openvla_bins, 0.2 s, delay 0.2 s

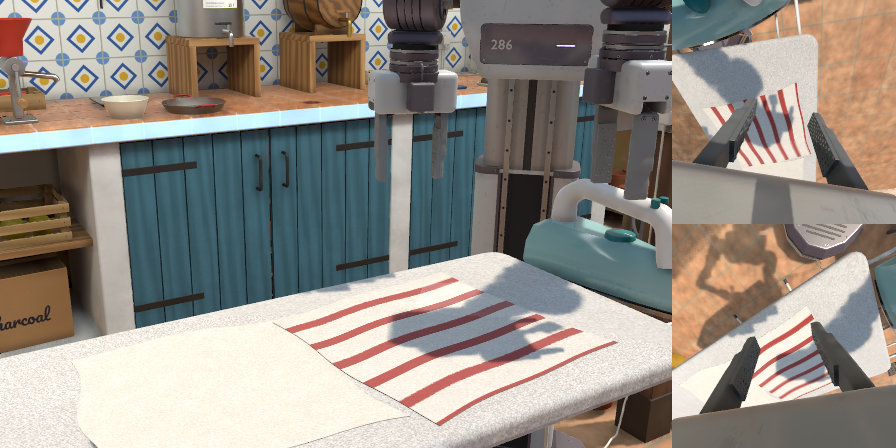R 100 -67 1025, -1 96 29, 98 -5 20, 68. L 315 -43 840, 0 96 29, 13 28 -95, 68. Camera 1269, 0 -95 -30

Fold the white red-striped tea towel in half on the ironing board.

139 147 127 130 109 122 167 123 153 128 128 176 141 167
